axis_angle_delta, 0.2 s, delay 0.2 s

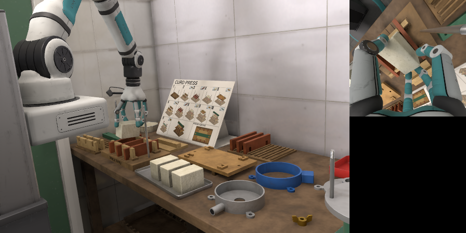R 475 245 143, -7 7 -100, 99 -15 -8, 70, tips 0 -75 149, 41 -13 147, 13 22 151, -15 25 152, -111 -36 130. Base. Camera -243 -822 423, 65 73 -21, 73 -68 -9

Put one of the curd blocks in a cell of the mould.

position: 0.0 0.0 -0.3; rotation: 0.43 -0.86 -0.28 0.7; gripper: 5.5; thumb: 0.0 1.5 0.2; index: 0.0 -0.1 0.0; middle: 0.0 -1.3 -0.4; ring: -0.1 -1.0 -0.2; little: -0.1 0.0 -0.1
base: 0.0 0.0 0.0
